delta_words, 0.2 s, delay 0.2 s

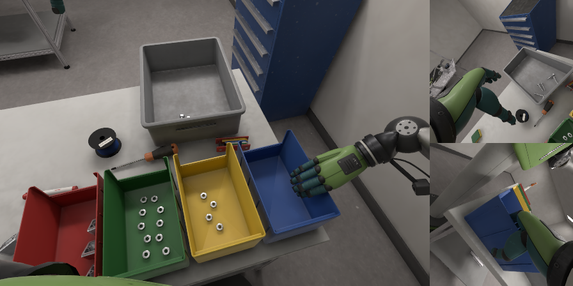R 236 518 230, -33 93 17, -83 -20 -53, 55, tips 15 12 124, 21 82 126, 4 81 125, -13 82 122, -27 84 109. L -217 146 397, 0 100 0, -8 0 -100, 96, tips 15 12 123, 21 -106 124, 4 -106 125, -13 -107 122, -28 -104 102. Camera 590, 0 82 57, 100 0 0

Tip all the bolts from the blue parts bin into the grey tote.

R up 22 away 1 open 1t500500500i500500500m500500500r500500500l500500500
